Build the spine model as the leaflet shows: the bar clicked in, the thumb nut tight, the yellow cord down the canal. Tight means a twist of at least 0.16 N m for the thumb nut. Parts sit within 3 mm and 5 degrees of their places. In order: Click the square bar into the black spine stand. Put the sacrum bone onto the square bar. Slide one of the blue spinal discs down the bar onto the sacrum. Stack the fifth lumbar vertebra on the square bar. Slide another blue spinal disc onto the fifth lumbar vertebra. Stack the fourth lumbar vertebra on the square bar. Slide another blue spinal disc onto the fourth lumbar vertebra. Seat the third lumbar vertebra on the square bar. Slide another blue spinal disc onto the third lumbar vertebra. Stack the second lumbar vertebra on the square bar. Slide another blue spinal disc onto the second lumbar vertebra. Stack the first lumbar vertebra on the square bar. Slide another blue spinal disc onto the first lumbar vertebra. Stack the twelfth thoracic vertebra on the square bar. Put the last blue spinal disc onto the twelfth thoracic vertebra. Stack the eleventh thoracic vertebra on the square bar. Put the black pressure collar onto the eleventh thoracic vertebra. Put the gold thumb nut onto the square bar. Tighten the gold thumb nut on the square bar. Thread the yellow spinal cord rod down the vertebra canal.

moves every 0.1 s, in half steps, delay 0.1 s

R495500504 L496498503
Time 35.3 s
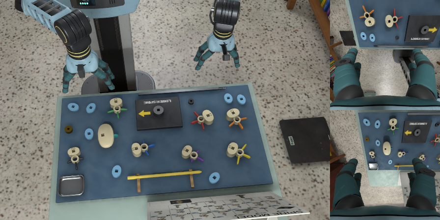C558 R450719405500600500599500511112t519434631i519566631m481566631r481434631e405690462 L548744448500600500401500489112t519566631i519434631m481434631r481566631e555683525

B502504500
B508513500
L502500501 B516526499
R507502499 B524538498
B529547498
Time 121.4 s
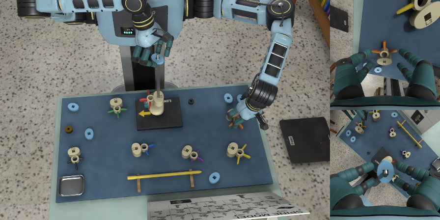C558 R499725431530592475436500423039t519473612i519527611m481527611r481473612e408688454 L574787420490598519412500453057t519537631i519463631m481463631r481537631e600724483

R511482491455498444500
R509480493457498444500
R506480497462498451500
R504482499467498457500
R502486502479498473500
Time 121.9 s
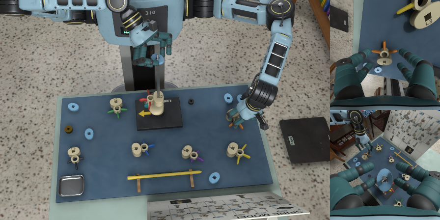C558 R503722428560563451437500423039t519473612i519527611m481527611r481473612e393690458 L574787420490598519412500453057t519537631i519463631m481463631r481537631e600724483

hold
hold
R498498502498500498500
hold
hold
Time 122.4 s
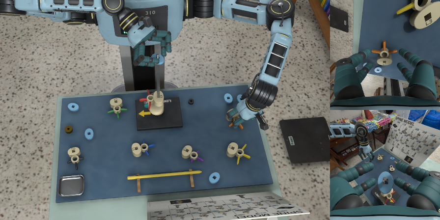C558 R503720428568550446437500422039t519473612i519527611m481527611r481473612e390691460 L574787420490598519412500453057t519537631i519463631m481463631r481537631e600724483

R498500502
hold
Rt500503498i500497498m500497498r500503498 L497506504
L497522506
Rt500503498i500497498 L497538508498498500500
Rt500503499i500497499m500497499r500503499 L497548510
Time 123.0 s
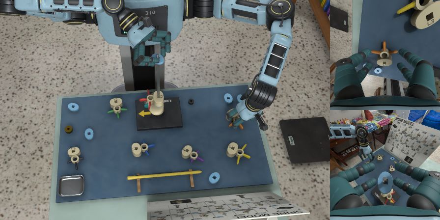C558 R503720428568550446437500422034t519475610i519525610m481525610r481475610e390691460 L574789420490598519412500453057t519537631i519463631m481463631r481537631e600724483

Rt500503499i500496499m500496499r500503499 L497548510
Rt500500499i500499499m500499499r500500499 L497540508
R498498502t500501499i500498498m500497498r500503498 L497528506
Rt500502498i500496497m500495497r500505497
R498496502500506500500t500504498i500495497m500493496r500507496e507490509
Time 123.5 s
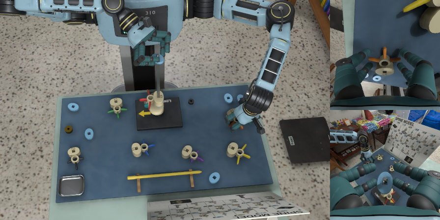C558 R503720428568550446437500422029t519477609i519522608m481523609r481476609e390691460 L574798421490598518412500452057t519537631i519463631m481463631r481537631e601727483

R496496501500516500500t500504498i500494498m500493497r500508497
R494498499500534500500m500493497r500507497
R494498499500550500500
R492498499498562500500i500499500
R492498499498568500500e590448522
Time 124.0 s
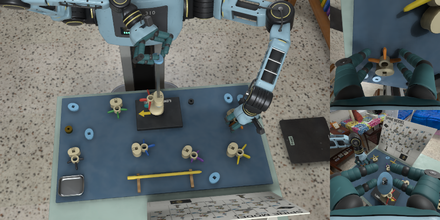C558 R503720427556550434424501435019t519481607i519516606m481522608r481478609e394687462 L574798421490598518412500452057t519537631i519463631m481463631r481537631e601728484

R492498499498570500500e599458517
R492498499500570500500e603466514
R490500501500564500500e596480505
R492500501500556500500e585490499
R492506503498540500500
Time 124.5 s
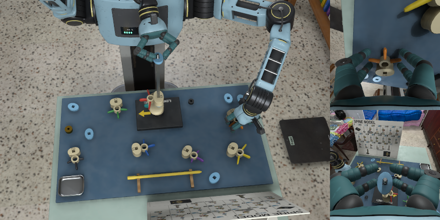C558 R501720426520550416403501477019t519481607i519516606m481522608r481478609e412678466 L574798421490598518412500452057t519537631i519463631m481463631r481537631e601728483

R494518501
R496534501
R496550501
R498570502
R499590504
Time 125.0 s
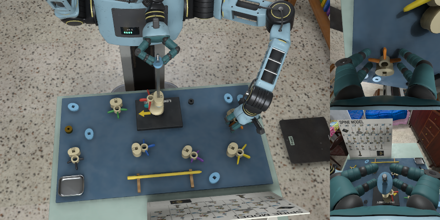C558 R500725425509550414400501490019t519481607i519516606m481522608r481478609e421678465 L574798421490598518412500452057t519537631i519463631m481463631r481537631e601728483

R499610504
R497620504502500500500
R497624504
R497626504t500499502i500504503m500498500r500502500e565526478
R497620504m500497501r500503501
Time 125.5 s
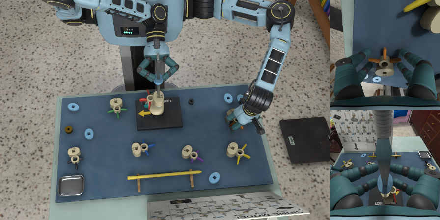C558 R500748425508550414400500490019t519481607i519516606m481522609r481478609e429682460 L574798421490598518412500452057t519537631i519463631m481463631r481537631e601728484

R497610504500500500500
R497590504m500495500r500504500
R498568502
R498542502m500494498r500505499
Rm500494497r500505498
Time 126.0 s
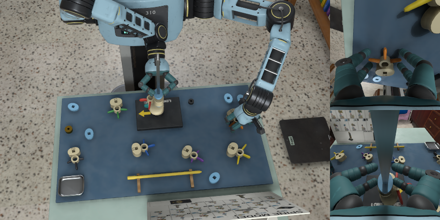C558 R500768426508550414400500490023t519480609i519519609m481523611r481478610e441688457 L574798422490598518412500452057t519537631i519463631m481463631r481537631e601727483

Rm500493497
Rm500493496r500506497
hold
Rm500492495
Rt500495501i500506501m500498497r500501498 Lt500494500i500506500m500506500r500494500
